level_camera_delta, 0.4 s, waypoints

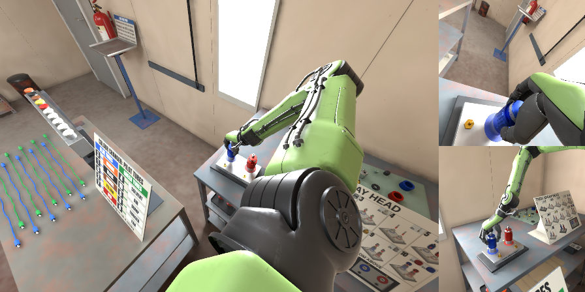R 59 648 518, 1 100 1, -51 0 86, 37, tips 14 20 124, 24 71 125, 6 73 125, -11 43 56. Base. Head -52 50. Camera 1586, 0 77 64, 100 0 0

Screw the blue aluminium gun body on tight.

R501501501500530503485t502515497i499493499m500493498r500500500 B500500500
